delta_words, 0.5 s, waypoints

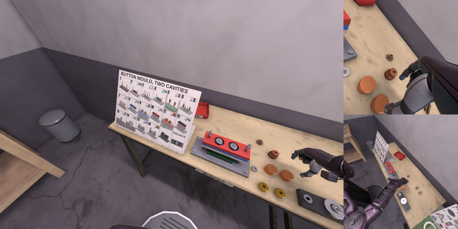R 455 454 182, -1 100 0, 15 0 99, 33, tips 13 8 105, 13 71 106, 6 36 62, -8 34 55, -18 32 50. Base. Camera 560, 0 72 69, 100 0 0

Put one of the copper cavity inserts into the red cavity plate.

R right 13 down 68 near 6 ccw 1 open 1t500499500i500502500m500500501r500500501l500500501 B500500500
